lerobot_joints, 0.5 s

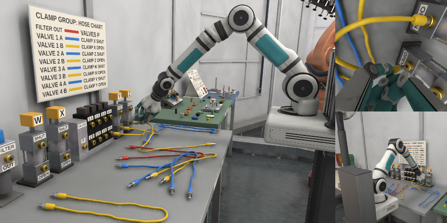R joints -8 37 98 145 -14 -103, 753 61 72, 56 -7 -83, 65 -59 48, 14, tips 0 -9 147, -20 7 93, 16 21 146, -6 8 147, 12 4 124. Torso joints 670. Base. Camera 123 1132 393, 40 -89 -22, -91 -42 1
{"j1.pos": -7.9, "j2.pos": 36.5, "j3.pos": 98.2, "j4.pos": 144.8, "j5.pos": -14.4, "j6.pos": -102.8, "grip.pos": 9, "thumb_x.pos": 0.0, "thumb_y.pos": -8.8, "thumb_z.pos": 146.6, "index_x.pos": -20.0, "index_y.pos": 6.8, "index_z.pos": 93.0, "middle_x.pos": 15.7, "middle_y.pos": 21.4, "middle_z.pos": 146.4, "ring_x.pos": -6.3, "ring_y.pos": 7.7, "ring_z.pos": 147.1, "little_x.pos": 12.3, "little_y.pos": 3.9, "little_z.pos": 124.3, "t1.pos": 670.4, "forward.pos": 0.0, "left.pos": 0.0, "turn_left.pos": 0.0}

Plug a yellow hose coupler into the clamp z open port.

{"j1.pos": -8.3, "j2.pos": 36.8, "j3.pos": 97.2, "j4.pos": 145.9, "j5.pos": -15.1, "j6.pos": -103.6, "grip.pos": 0, "thumb_x.pos": 0.0, "thumb_y.pos": -5.9, "thumb_z.pos": 145.0, "index_x.pos": -20.0, "index_y.pos": 6.7, "index_z.pos": 93.9, "middle_x.pos": 15.8, "middle_y.pos": 21.3, "middle_z.pos": 146.4, "ring_x.pos": -3.4, "ring_y.pos": 3.9, "ring_z.pos": 144.8, "little_x.pos": 12.7, "little_y.pos": 3.6, "little_z.pos": 124.0, "t1.pos": 670.4, "forward.pos": -0.2, "left.pos": -0.1, "turn_left.pos": 0.0}
